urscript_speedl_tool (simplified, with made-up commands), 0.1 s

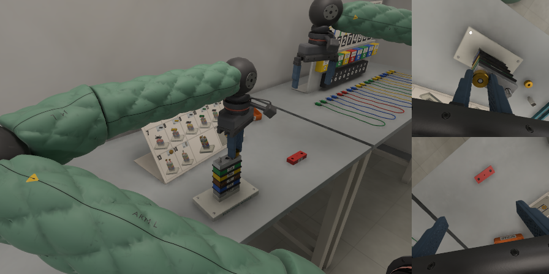R 337 279 815, 0 100 0, -96 0 -26, 110. L 74 398 604, 1 100 0, -58 0 -81, 24. Camera 561, -1 51 86, 100 2 0

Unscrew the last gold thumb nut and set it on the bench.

right: speedl(in_tool([0.000, 0.000, 0.000, 0.00, 0.00, 0.00]), a=5)
right: rq_move(0)
left: speedl(in_tool([0.000, 0.000, 0.000, 0.01, 0.02, -1.82]), a=5)
left: rq_move(254)
